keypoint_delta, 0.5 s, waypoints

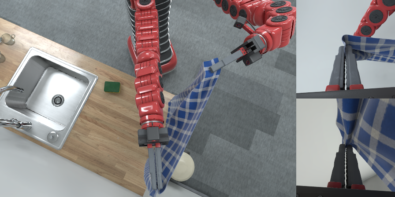R 20 486 -125, 7 -30 -95, 100 0 7, 2. L 177 482 171, -86 -7 -51, -11 99 5, 2. Camera 1138, 0 98 18, 100 0 0

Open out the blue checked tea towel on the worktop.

R545503502525497502515497505 L553569486508385545523401540
